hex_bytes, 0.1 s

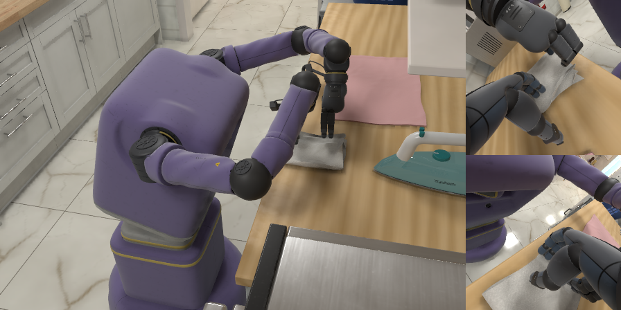R 123 787 1110, 0 98 -19, -2 19 98, 36, tips 17 15 106, 26 66 107, 7 66 107. L 226 792 1167, 7 99 9, 20 -10 97, 75, tips 17 5 106, 26 -86 107, 7 -86 107. Camera 1730, -4 61 79, 100 6 0

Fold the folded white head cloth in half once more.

8038008058008008008ED8008008008008008008008008008037FB806800800800181800800800800800800800800800
